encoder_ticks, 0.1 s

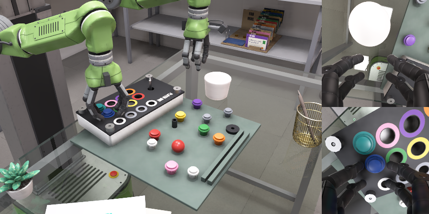R joints -21 -45 86 65 48 -134 15, 390 -90 71, 3 -2 -100, 57 82 0, 39, tips 19 -27 147, 18 28 147, -18 25 146, -18 -25 146. L joints 4 -20 91 37 128 138 -137, 495 229 119, 0 0 -100, 16 -99 0, 40, tips 19 28 147, 18 -28 147, -18 -28 147, -18 28 147. Torso joints 655. Base. Camera 912 -600 551, -47 69 -55, 84 55 -2
1814,1540,3027,2792,2591,524,2215,39,19,-27,147,18,28,147,-18,25,146,-18,-25,146,2096,1819,3082,2468,3501,3613,485,40,19,28,147,18,-28,147,-18,-28,147,-18,28,147,655,0,0,2048

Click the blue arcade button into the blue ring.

1814,1534,3047,2786,2603,507,2226,33,19,-23,147,18,22,147,-18,21,147,-18,-21,147,2096,1819,3082,2468,3501,3613,485,40,19,28,147,18,-28,147,-18,-27,147,-18,28,147,655,0,0,2048
